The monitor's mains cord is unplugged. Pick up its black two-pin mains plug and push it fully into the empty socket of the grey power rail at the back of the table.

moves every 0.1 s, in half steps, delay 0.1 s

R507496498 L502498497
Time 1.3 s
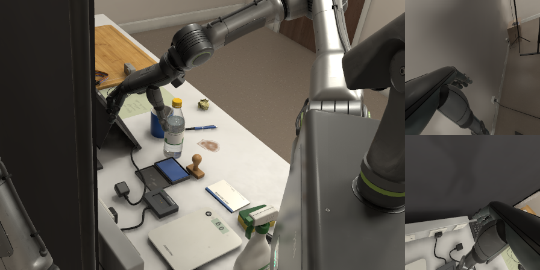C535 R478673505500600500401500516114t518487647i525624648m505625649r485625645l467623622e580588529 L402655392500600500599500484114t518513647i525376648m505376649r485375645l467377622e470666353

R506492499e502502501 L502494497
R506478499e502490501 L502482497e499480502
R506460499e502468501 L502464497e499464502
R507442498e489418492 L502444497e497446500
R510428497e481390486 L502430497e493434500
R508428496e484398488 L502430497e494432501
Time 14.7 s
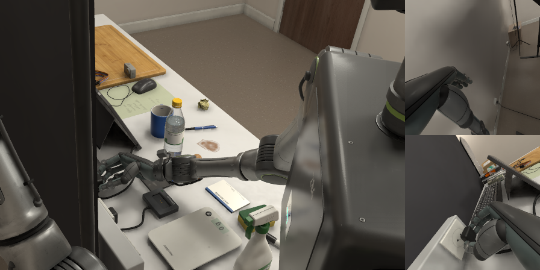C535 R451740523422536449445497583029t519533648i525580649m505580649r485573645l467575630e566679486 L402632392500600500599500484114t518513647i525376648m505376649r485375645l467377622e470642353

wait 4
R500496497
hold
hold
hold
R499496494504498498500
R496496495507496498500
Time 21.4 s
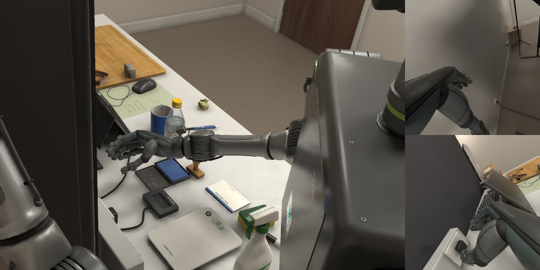C535 R463725530423538449443495582069t518512648i525599649m505600649r485600645l467602630e584671496 L402632392500600500599500484114t518513647i525376648m505376649r485375645l467377622e470642353

hold
hold
hold
hold
hold
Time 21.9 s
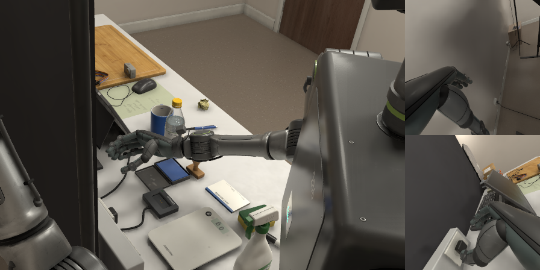C535 R463725530423538449443495582069t518512648i525599649m505600649r485600645l467602630e584671496 L402632392500600500599500484114t518513647i525376648m505376649r485375645l467377622e470642353

done
